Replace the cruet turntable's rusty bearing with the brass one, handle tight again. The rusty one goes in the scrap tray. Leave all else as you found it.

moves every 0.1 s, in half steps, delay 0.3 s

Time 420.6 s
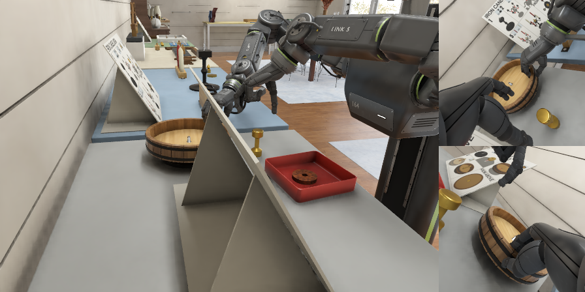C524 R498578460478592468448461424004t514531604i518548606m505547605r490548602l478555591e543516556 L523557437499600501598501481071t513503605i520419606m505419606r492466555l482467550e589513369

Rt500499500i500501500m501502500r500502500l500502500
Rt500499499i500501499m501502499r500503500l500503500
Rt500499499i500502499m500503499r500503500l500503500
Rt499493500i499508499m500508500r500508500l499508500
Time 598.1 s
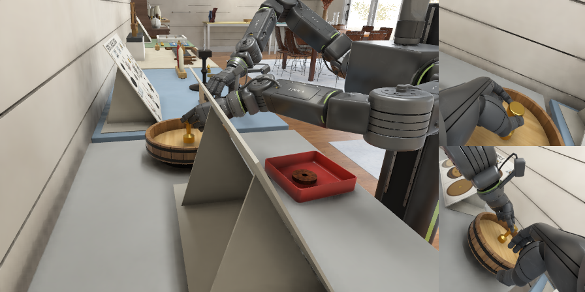C524 R500564468479594473442466426040t513513605i518565605m504565605r490565602l477568592e554497556 L481565441437551559569500572012t514476604i512441603m505462552r491464547l482465543e575542376

hold
hold
hold
L500496494502506502500
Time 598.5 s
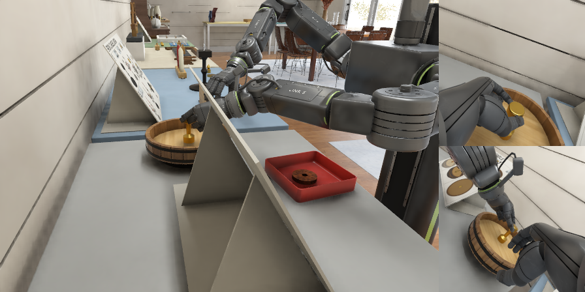C524 R500564468479594473442466426040t513513605i518565605m504565605r490565602l477568592e554497556 L481565441440551562572500569012t514476604i512441603m505462552r491464547l482465543e576541375

L500496494502508502500
L500496492500512500500
L500496492500512500500
L500496492500512500500
L500496492500512502500
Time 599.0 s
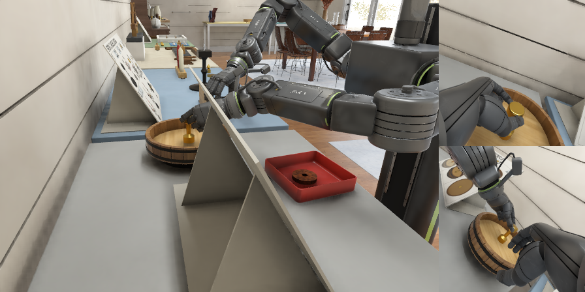C524 R500564468479594473442466426040t513513605i518565605m504565605r490565602l477568592e554497556 L481565441442550564574500567012t514476604i512441603m505462552r491464547l482465543e576541374

L500496492500512500500t505455469r500499500
L500494494500512500500
L500494494500510500500
Le502490498
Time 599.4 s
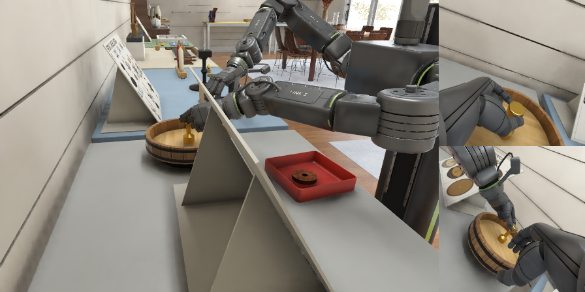C524 R500564468479594473442466426040t513513605i518565605m504565605r490565602l477568592e554497556 L481565441446550568578500562012t514476604i512441603m505462552r491464547l482465543e577541373

hold
hold
hold
L500496496
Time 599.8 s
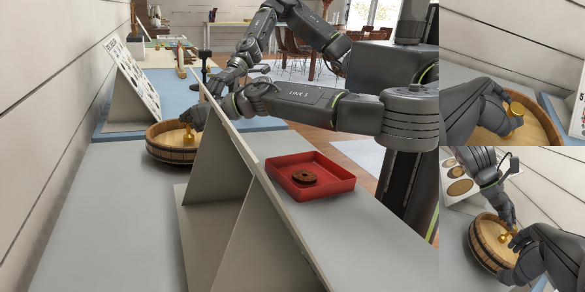C524 R500564467479594473442466426040t513513605i518565605m504565605r490565602l477568592e554497556 L481565440449551570581500559011t513475604i512441603m505462552r491464547l482465543e577540373

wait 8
Lt505455468i510549466
hold
hold
hold
hold
hold
hold
Lt504457471i509548471
Lt503459474i508546474
Lt503461476i509545475
Lt502462478i508545476
Lt502463479i508544477
Lt502464480i508543478
Li508542478
Lt502464481i508542479
hold
Li507541480
hold
hold
hold
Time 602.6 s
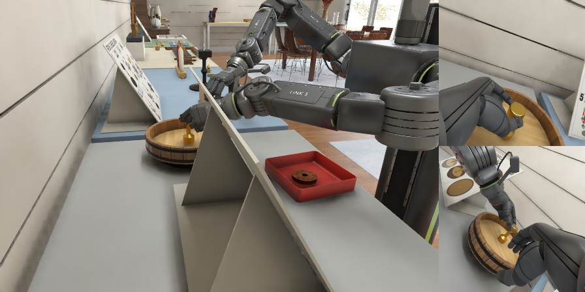C524 R500564467479594473442466426040t513513605i518565605m504565605r490565602l477568592e553497556 L481565440449550570581500559012t512477604i512442605m505462552r491464547l482465543e578540372

Li507540479
hold
hold
Li507539479
hold
hold
hold
Lt502465482i507537482
Lt501468485i506534485
Lt501470486i506532486
Lt500471487i505531487
Lt500471488i505529489
Lt500472488i505528489
hold
Lt500472489i505527489
Lt500473489
hold
hold
hold
hold
Li505526490
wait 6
Lt499483495i503516495
Lt500497500i501503500
Lt500501500i500499500
Lt500501500i500499500
Lt500501500i500499500
Lt500502500i500498500
Lt500508500i500493500m500501503r500501502l500500501
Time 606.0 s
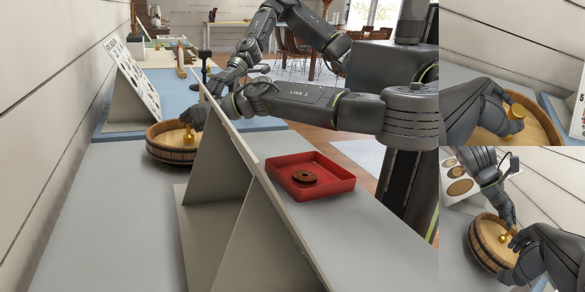C524 R500564467479594473442466426040t513513605i518565605m504565605r490565602l477568592e554497556 L480565440449550570581500559017t512481605i512440605m505462552r491464547l482465543e578540372

Lt501509500i501490500m500501505l501502503
Li501494500m500500506r500502505l500502504
Lt501503500i501499500m500500505r500501504l500501502
Li500501500m500500504r500500503l500500501
Lm500501503r500500503l500500501
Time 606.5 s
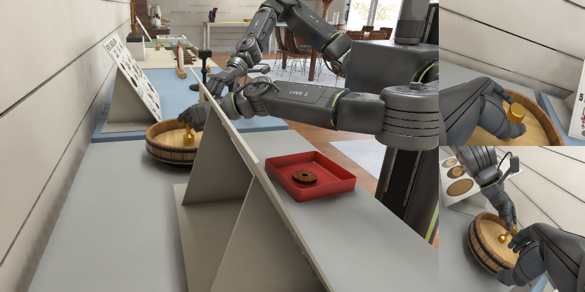C524 R500564468479594473442466426040t513513605i518565605m504565605r490565602l477568592e554497556 L480565440449550570581500559029t512489605i513431605m505463557r492465550l482467546e578540372

L502498500500498500500m500501502r500500502
L504500502500492500500t500499500l500500501
L504500502500486500500m500500501r500500501l501500501
L504498504500480502500r500501501l501500503
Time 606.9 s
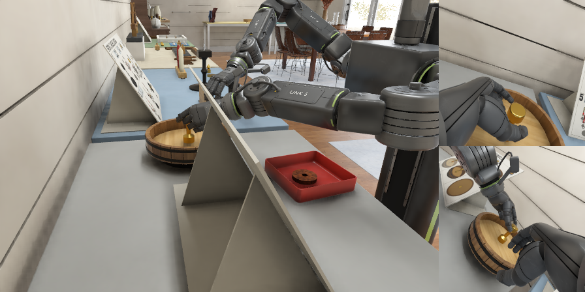C524 R500564467479594473442466426040t513513605i518565605m504565605r490565602l477568592e554497556 L480565440449550570581500559029t513490605i513432605m505464561r492466554l482467547e578540372

L504496502500474502500l500500501
L506498504500470502500l500500501
L506500504500468500500e478504524
L504500504500468500500
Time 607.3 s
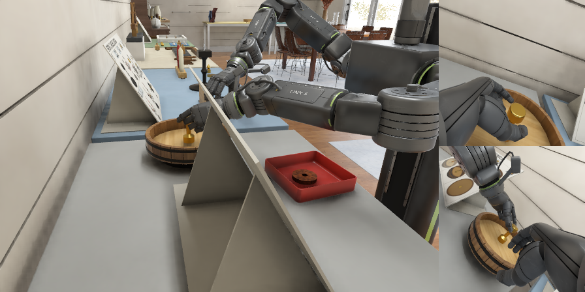C524 R500564467479594473442466426040t513513605i518565605m504565605r490565602l477568592e554497556 L481565440441550563573500568028t513489605i513432605m505464562r492466555l482467549e576541374

L504500506500468500500
L504500504500468502500
L504500504500472502500
L504498504500476502500
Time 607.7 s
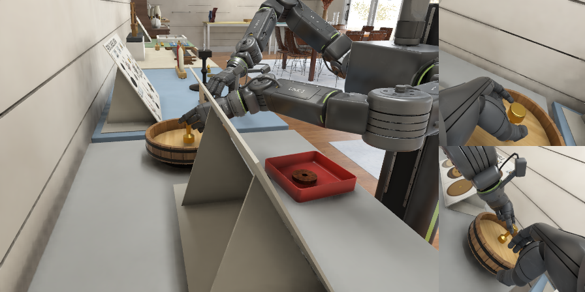C524 R500564467479594473442466426040t513513605i518565605m504565605r490565602l477568592e554497556 L481565440431550552560500580028t513489605i513432605m505464562r492466555l482467550e573542378

L504498502500480500500e484496522
L504498502
hold
hold
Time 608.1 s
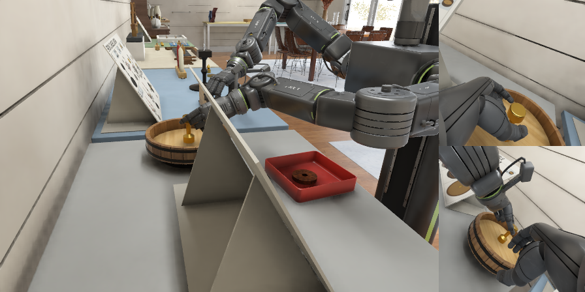C524 R500564468479594473442466426040t513513605i518565605m504565605r490565602l477568592e554497556 L481565440424550543550500587028t513489605i513432605m505464562r492466555l482467550e570543382

hold
Lt500498500i500502500
Lt500495500i500505500
Li500505500
Lt500495500i500505500
Lt500496500i500505500
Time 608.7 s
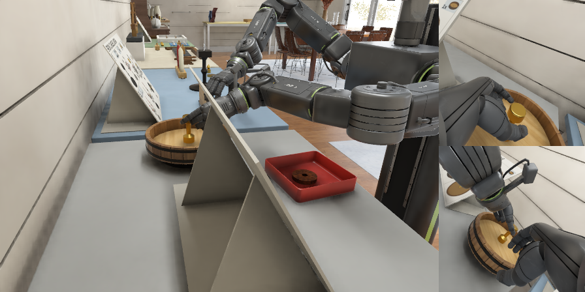C524 R500564468479594473442466426040t513513605i518565605m504565605r490565602l477568592e554497556 L481565440423550541547501588027t513488605i513433605m505464562r492466555l482467550e570542383

Lt500496500i500505500
Lt500496500i500505500
Lt500495500i500501500
Lt500495500
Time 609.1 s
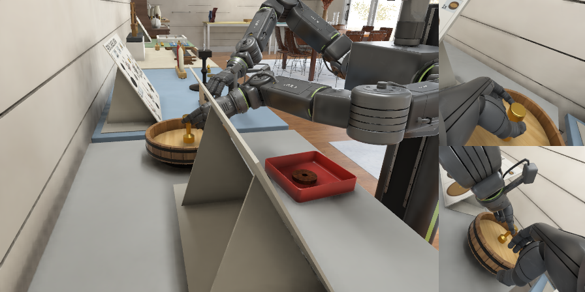C524 R500564468479594473442466426040t513513605i518565605m504565605r490565602l477568592e554497556 L481565440423550541547501588017t513481605i513440606m505464562r492466555l482467550e570542383

Lt501484495i502518494m500500499r500500499
Lt504465484i506537482m500500497r500500498l500500498
Lt508452468i511548465r500500497
Lt508452467m500500497l501500498
Li511547464m500500497r500500498l501499498
Lt507455468r500500498
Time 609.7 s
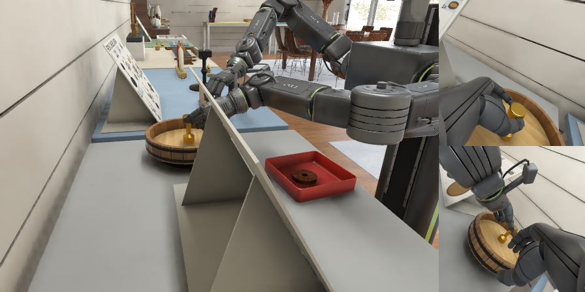C524 R500564468479594473442466426040t513513605i518565605m504565605r490565602l477568592e554497556 L481565441423550541547501588012t513477604i513442605m505464560r492466553l482467548e570542383

Lt507457470m500500497r500500498l500500498
hold
Li512551465m500500498r500500498l500500498
Lm500500498r500500498
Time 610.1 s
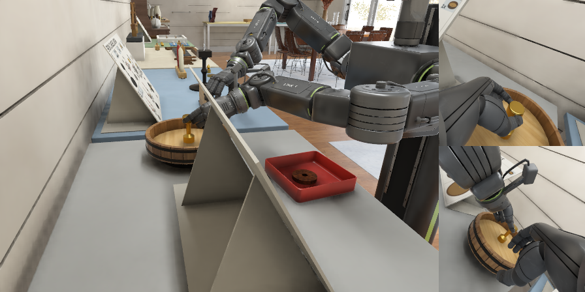C524 R500564468479594473442466426040t513513605i518565605m504565605r490565602l477568592e554497556 L481565441424550541547501588010t513474603i512439604m505464557r492466551l483466546e569542383

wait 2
L502498492500502500500m500499499r500499499l500499499
L500498492500506500500
L500498492502510500500
L500498492502512500500
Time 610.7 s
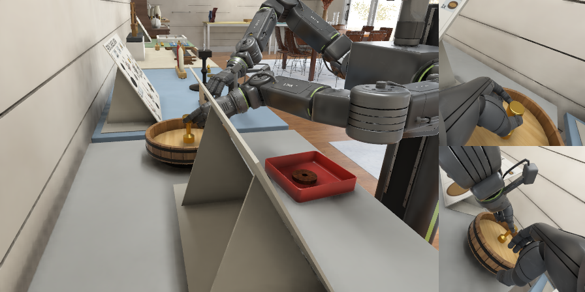C524 R500564468479594473442466426040t513513605i518565605m504565605r490565602l477568592e554497556 L481565441424550541548501588010t513474603i512439604m505463554r492466548l482466544e570542383

L500498492502514500500
L498498492500512500500r500499499
L500498492500512500500
L500498492500512502500
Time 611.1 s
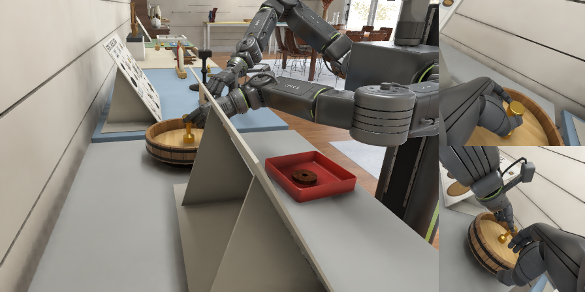C524 R500564468479594473442466426040t513513605i518565605m504565605r490565602l477568592e554497556 L481565441427550547554500584010t513474603i512439604m505462553r492466548l482465543e571542381

L500498492500514502500
L500498494500514500500
L500498494500514500500
L500498494500514500500
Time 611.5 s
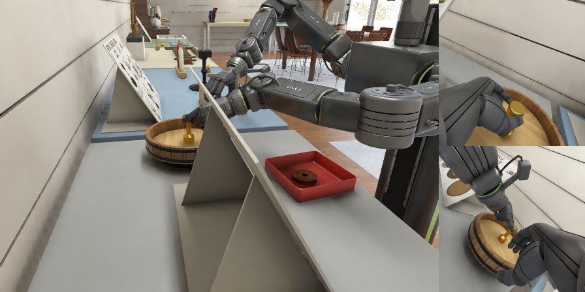C524 R500564468479594473442466426040t513513605i518565605m504565605r490565602l477568592e554497556 L481565441430550551559501581011t514474603i512440603m505462553r492465547l482465543e573543379

hold
Lt505456469i511550467r499499500
L500496496
hold
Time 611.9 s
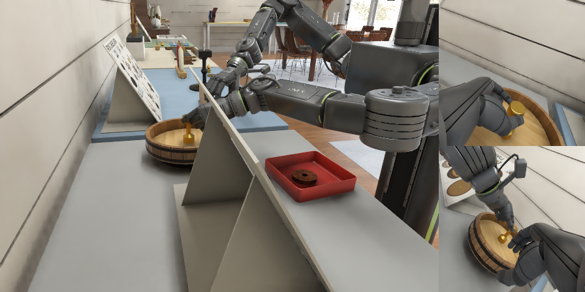C524 R500564468479594473442466426040t513513605i518565605m504565605r490565602l477568592e554497556 L481565441433550555564501577011t515475604i512440603m505462553r492465547l482465543e574543377

hold
L500498496502504500500
L500498496502508500500
L500498494502510500500
L500496494500512500500e506492492
L500496494500512500500
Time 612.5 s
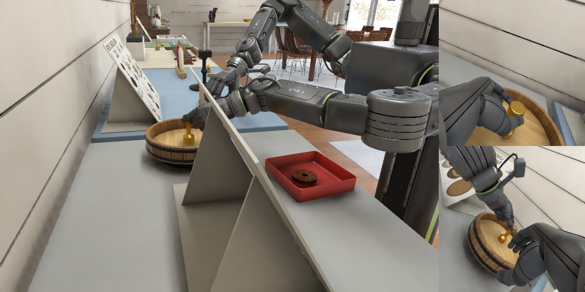C524 R500564468479594473442466426040t513513605i518565605m504565605r490565602l477568592e554497556 L481565441434550556565501576011t515475604i512440603m505462553r491464547l482465543e574543376

L498496494500512500500
L498496494500510500500
L498496494500510500500
hold
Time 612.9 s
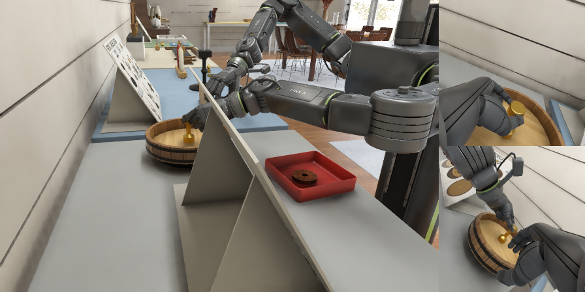C524 R500564468479594473442466426040t513513605i518565605m504565605r490565602l477568592e554497556 L481565441437550560569501572011t515475604i512440603m505462553r491464547l482465543e575542375

hold
Lt505457470
L498496498500502502500
hold
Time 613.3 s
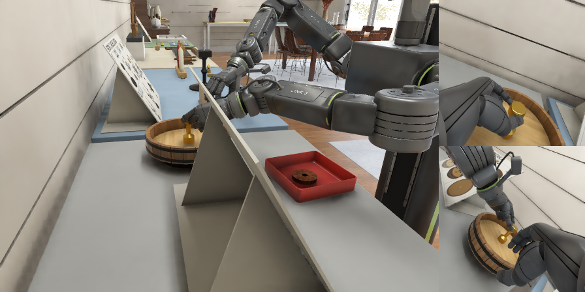C524 R500564467479594473442466426040t513513605i518565605m504565605r490565602l477568592e554497556 L481565440440550563572500569010t514474603i512440603m505462553r491464547l482465543e576542374

hold
hold
L502500500500500500500
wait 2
L500498500
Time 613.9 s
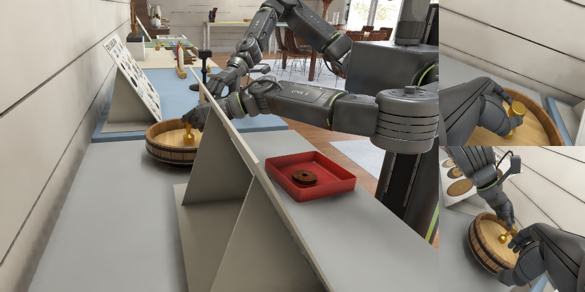C524 R500564467479594473442466426040t513513605i518565605m504565605r490565602l477568592e554497556 L482565440440550563573500569010t513474603i512440603m505462553r491464547l482465543e576542374

L502498500500500500500
hold
hold
Li511551465
hold
L502498500500500500500
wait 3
Lt502472486i507537485
Lt500495499i501508499
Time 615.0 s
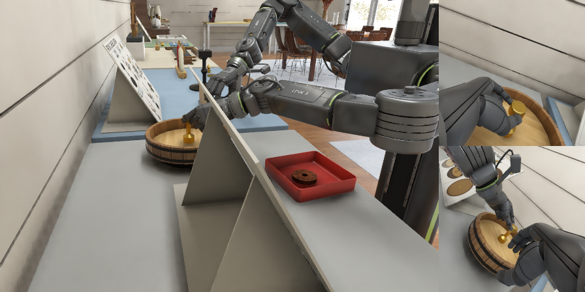C524 R500564467479594473442466426040t513513605i518565605m504565605r490565602l477568592e554497556 L482565440440550563572500569008t512472603i512439604m505462553r491464547l482465543e576542374

Lt500501500i500499500
Lt500500499i500498499
Lt500500499i500498500
Lt500501499i500498500
Lt500510500i500492501m500501503r500500501l500500501
Lt501517501i501487501m500500505r501503503l501502502
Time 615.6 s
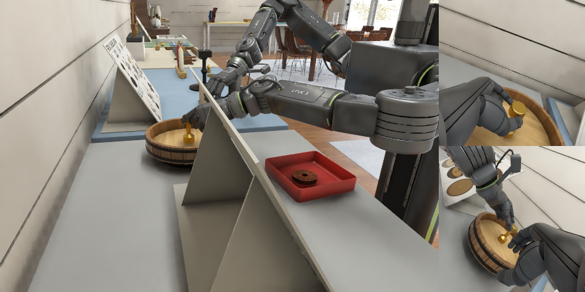C524 R500564468479594473442466426040t513513605i518565605m504565605r490565602l477568592e554497556 L482565440440550563572500569013t512475603i512436604m505462553r491464547l482465543e576542374

Lt501514501i501491501m500500505r500502505l500501504
Lt500508501i501498500m500500505r500501503l500501503
Li500503501m500500504r500500502
Li500504500m500500503r500500502l500500501
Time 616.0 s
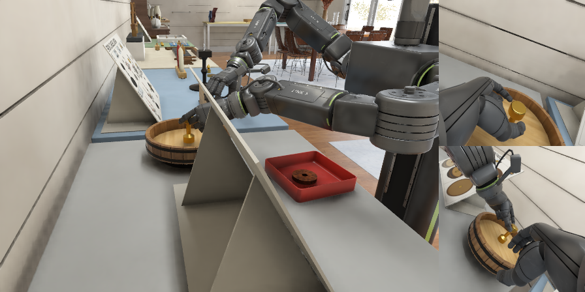C524 R500564467479594473442466426040t513513605i518565605m504565605r490565602l477568592e554497556 L482565440440550563572500569033t513490604i513425605m505463558r492467551l482467546e576542374

Li500504500m500500502l500500501
Lr500500502l500500501
Lr500500502l501500503
Lr500500502
hold
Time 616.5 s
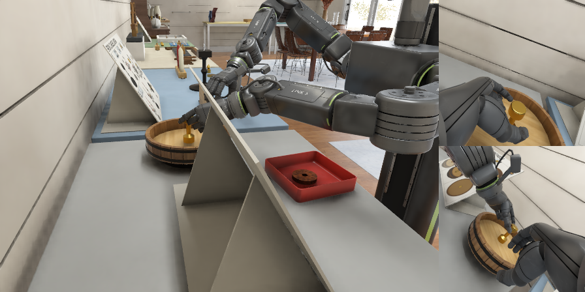C524 R500564467479594473442466426040t513513605i518565605m504565605r490565602l477568592e554497556 L482565440440550563572500569032t513492604i513430605m505463562r492466554l482467548e576542374

hold
R504492502t500496500i500504500m500505500r500505500l499505500 L502492494t500504500i500496500
R506486506t500490500i500510500m500510500r500511500l500507500 L504486486500502502500t500510500i500490500
R508478510t500485500i500515500m500515500r500515500l500511498 L510480480t500515500i500485500
R510474512t500483499i500515500m500517500r500517500l500511496 L518478478t500515499i500485499
R512472512t500486499i500514499m500515500r500514500l500510496 L524474476
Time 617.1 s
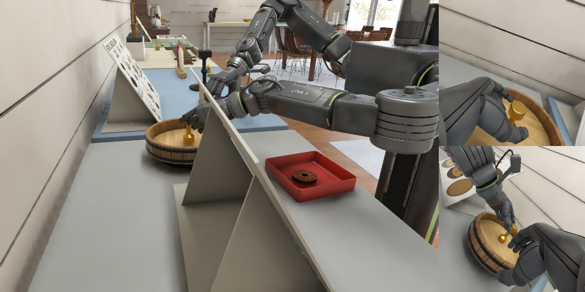C524 R500564468479594473442466426044t513511605i518568605m504568605r490568602l477571592e555496556 L482565440440550563572500569035t512494604i513428605m505463562r492466556l482467550e577541373

R514470512t500491499l500508496 L528474478
R514470514l499506497 L534470480498502500500
R516470516 L538468482
R518470520 L542466480498504498500
